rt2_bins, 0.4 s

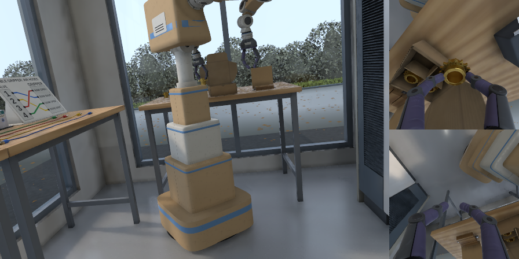R 268 -292 994, 13 7 -99, -43 90 1, 21, tips 0 -19 146, 0 19 147. L 257 234 955, 20 7 -98, -31 95 0, 39, tips 0 30 146, 0 -26 146. Base. Camera -782 -1536 1004, 45 87 -20, 87 -48 -13

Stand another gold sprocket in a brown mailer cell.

0 128 129 128 128 128 128 211 128 128 128 128 128 128 186 116 117 128 128 128 205 128 128 128 128 128 128 128 128 128
